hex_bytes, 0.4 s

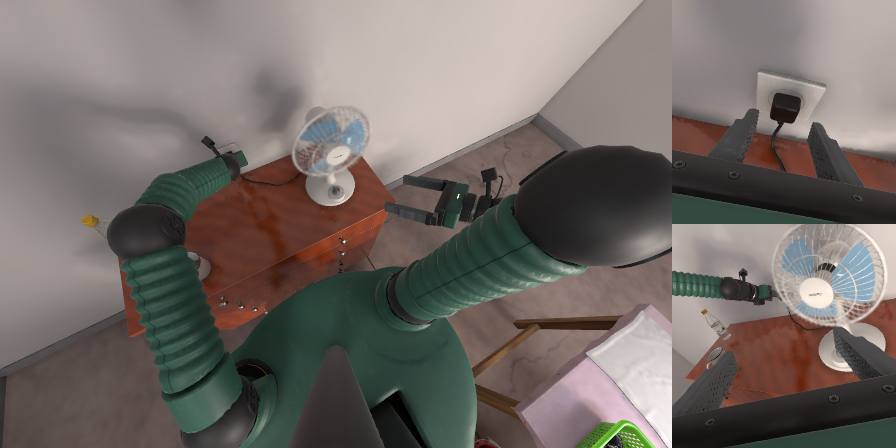R 159 477 305, -84 32 45, 53 24 82, 110. L -394 658 566, -37 65 67, 88 0 47, 58. Base. Camera 808, 0 91 42, 100 0 0

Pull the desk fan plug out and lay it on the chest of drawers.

80080080080080080000080A802A0780180B7FB8BA800800800
